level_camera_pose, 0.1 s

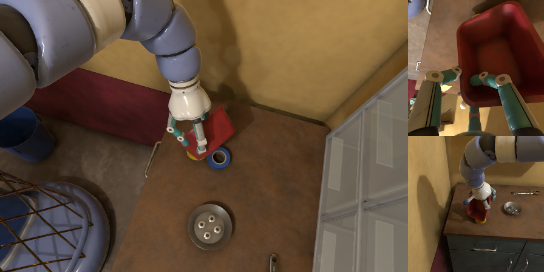R 25 594 257, 21 89 -41, 96 -27 -8, 23, tips 0 -29 148, -2 -2 133, -26 9 148. Camera 731, 6 91 41, 100 -7 0
R506649314521589459596473492023t500500500i500500500m500500500

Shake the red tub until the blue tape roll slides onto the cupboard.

R511648311521589459596473492027t500504499i490494490m504503499
